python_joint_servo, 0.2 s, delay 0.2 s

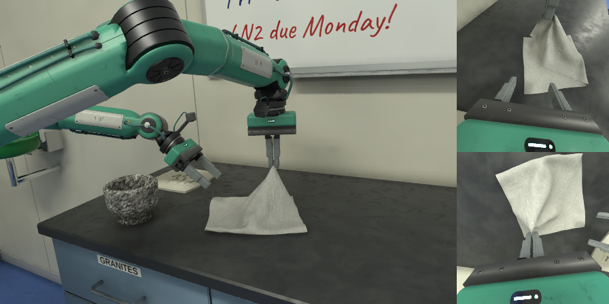R joints -57 131 36 64 122 -76 -21, 673 -558 962, 0 0 -100, -37 93 0, 2. L joints 91 -21 -105 45 -62 33 -22, 645 -388 911, 16 -73 -67, -98 -22 1, 70. Torso joints 558. Camera -113 -935 1228, 81 52 -26, 52 -85 -8
right.servo_j([-0.993, 2.290, 0.621, 1.117, 2.129, -1.327, -0.361])
right.gripper.move(0.002)
left.servo_j([1.581, -0.365, -1.832, 0.792, -1.078, 0.578, -0.386])
left.gripper.move(0.070)
torso.move(0.558)

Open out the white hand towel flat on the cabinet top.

right.gripper.move(0.001)
left.servo_j([1.509, -0.375, -1.777, 0.710, -1.054, 0.634, -0.551])
left.gripper.move(0.034)
